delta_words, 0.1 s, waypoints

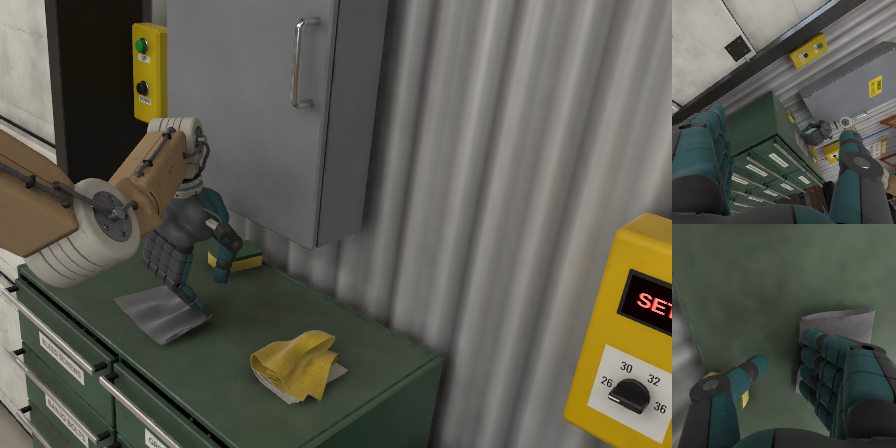R -182 581 1036, 14 98 13, -74 19 -64, 47, tips 0 -37 180, 43 36 184, 14 36 184, -14 36 184, -43 36 184. L -847 534 1086, 89 3 46, 25 -87 -43, 156, tips 0 96 180, 43 -93 184, 14 -93 184, -14 -93 184, -43 -93 184. Camera 634, 4 40 92, 100 -9 0

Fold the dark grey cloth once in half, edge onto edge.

R right 4 down 10 near 3 tipaway 0 close 6t500506499i500496499m500496499r500496499l500496499 L right 0 tipaway 0t500499500i500501500m500501500r500501500l500501500
